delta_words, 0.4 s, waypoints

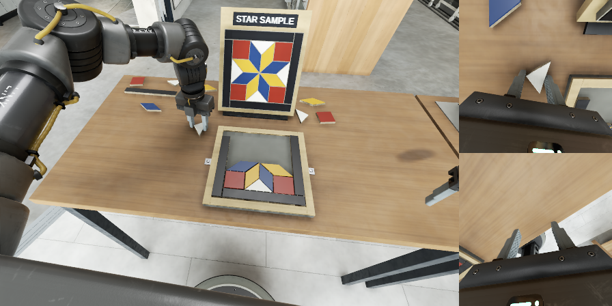R 492 438 188, -1 100 0, 86 0 -52, 62. L -107 507 520, 0 100 0, 95 0 -32, 40. Base. Head 8 52. Camera 524, 0 79 62, 100 0 0

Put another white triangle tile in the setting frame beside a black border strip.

R away 1 cw 1 L left 1 down 1 cw 1 tipright 1 close 6 B500500501
